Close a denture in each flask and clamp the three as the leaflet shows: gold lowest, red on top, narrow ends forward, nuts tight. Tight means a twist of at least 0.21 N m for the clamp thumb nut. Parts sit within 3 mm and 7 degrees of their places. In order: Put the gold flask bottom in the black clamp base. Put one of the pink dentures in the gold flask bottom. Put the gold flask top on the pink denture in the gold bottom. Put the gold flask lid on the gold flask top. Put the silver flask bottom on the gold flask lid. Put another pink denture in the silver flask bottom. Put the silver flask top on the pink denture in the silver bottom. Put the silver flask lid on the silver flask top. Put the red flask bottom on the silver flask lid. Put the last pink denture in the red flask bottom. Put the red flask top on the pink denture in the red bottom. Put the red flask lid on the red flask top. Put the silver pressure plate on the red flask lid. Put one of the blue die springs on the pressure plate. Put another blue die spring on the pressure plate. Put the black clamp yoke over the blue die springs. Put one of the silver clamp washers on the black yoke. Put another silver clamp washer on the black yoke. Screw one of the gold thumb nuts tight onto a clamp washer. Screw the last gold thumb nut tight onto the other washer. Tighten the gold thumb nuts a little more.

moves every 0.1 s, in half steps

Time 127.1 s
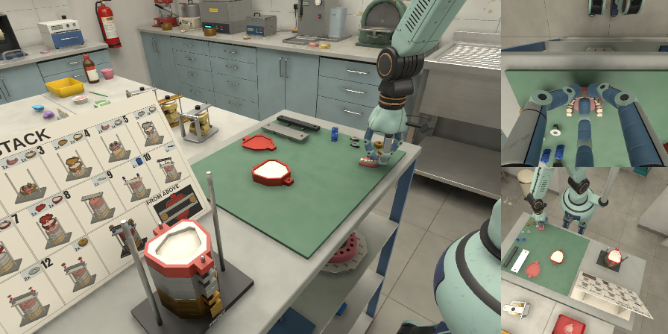C532 R579608433500600500405500468012t500486647i512506647m488507647e593474385

Rt500510495i485493492m516491491
hold
Ri486496493
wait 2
R500492500
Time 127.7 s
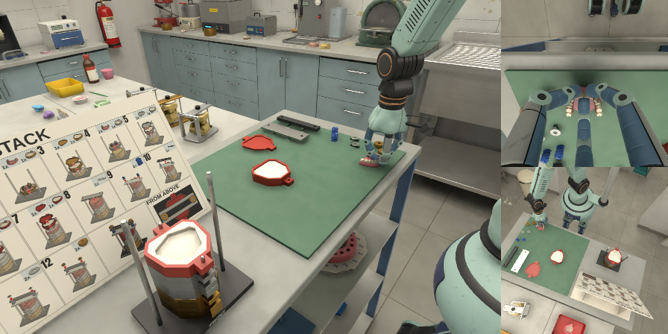C532 R579608433500600500405500468009t500486646i511504646m489506647e593474385

R498482498
R495466495
R489454491
R473448474t500509495i485497493
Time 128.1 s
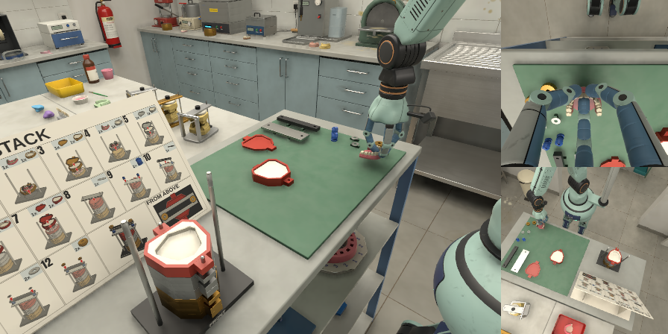C532 R577600431500600500405500468009t500487646i510504646m489506647e595472379

R457446460
R442448444
R434452433
R430454431
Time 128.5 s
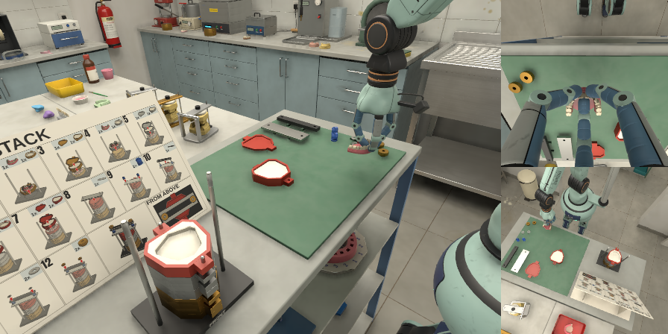C532 R564589418501600501405501468009t500487646i510505646m488506647e598468365

R428456431
R426454430
R424452432498502502500
R424452432
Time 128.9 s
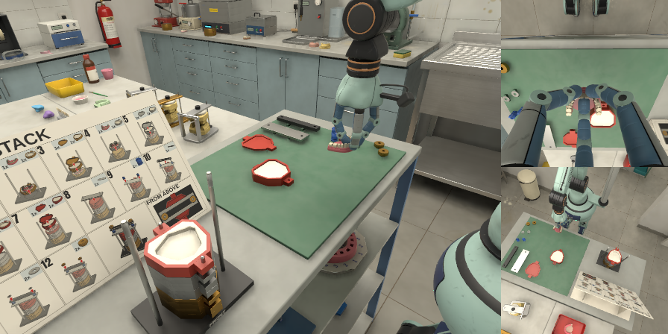C532 R548578403501600501405501469009t500487646i510505646m488506647e603466358

R426454432
R424454428
R425456426
R426458428
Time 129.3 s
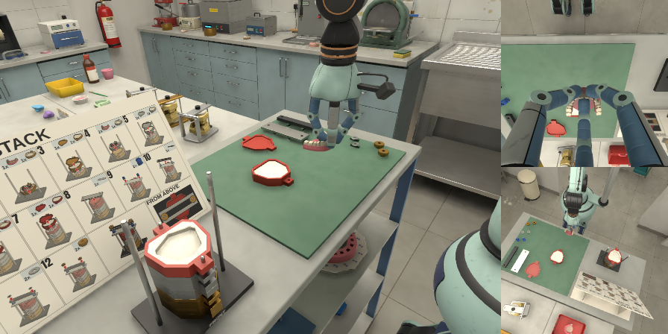C532 R532568388501600501405501469009t500487645i510505646m488506647e604466358

R426458430i485498493m517492490
R426458430
R428456433
R426456430
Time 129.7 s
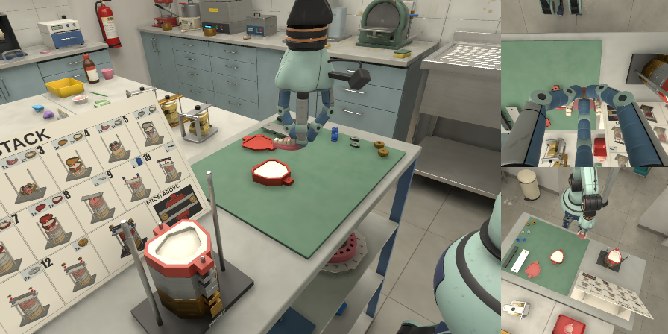C532 R516558373501600501405501469009t500488645i510505646m488506647e598467360

R424458428
R424460428
R424460428
R424470430t499507497
